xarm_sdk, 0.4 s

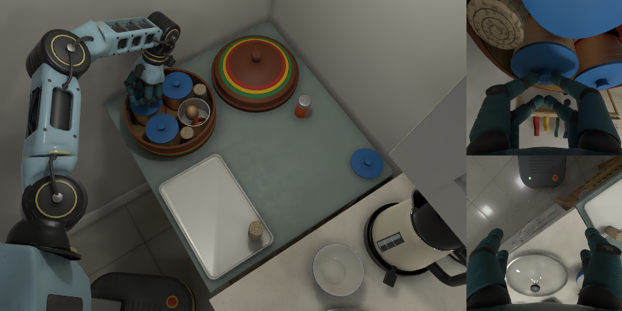R 348 15 1099, 0 0 -100, 0 100 0, 112, tips 19 -66 131, 19 66 131, -19 66 131, -19 -66 131. L 77 628 947, -36 -45 -82, 78 -62 0, 15, tips 18 16 130, 19 -15 130, -19 -7 128, -19 7 128. Base. Camera 382 92 1898, -3 38 -93, 100 8 0
right.set_servo_cartesian([347.7, 14.7, 1098.5, -180.0, -0.1, 180.0])
right.set_gripper_position(850)
right.move_thumb(18.6, -65.8, 131.2)
right.move_index(18.6, 65.7, 131.2)
right.move_middle(-18.6, 65.7, 131.2)
right.move_ring(-18.6, -65.7, 131.2)
left.set_servo_cartesian([76.7, 628.1, 946.8, -180.0, 34.9, 51.6])
left.set_gripper_position(113)
left.move_thumb(18.2, 15.9, 130.5)
left.move_index(18.6, -15.2, 130.2)
left.move_middle(-18.6, -7.3, 128.4)
left.move_ring(-18.6, 7.0, 128.0)
base.move(0.0, 0.0, 0.0)

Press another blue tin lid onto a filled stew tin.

right.set_servo_cartesian([347.8, 16.4, 1098.5, -179.9, -0.1, 180.0])
left.set_servo_cartesian([76.5, 628.2, 945.6, -180.0, 35.0, 51.5])
left.set_gripper_position(100)
left.move_thumb(17.9, 16.9, 130.1)
left.move_index(18.6, -15.9, 129.8)
left.move_middle(-18.6, -8.3, 127.7)
left.move_ring(-18.6, 7.9, 127.4)
base.move(-0.1, 0.1, 0.0)
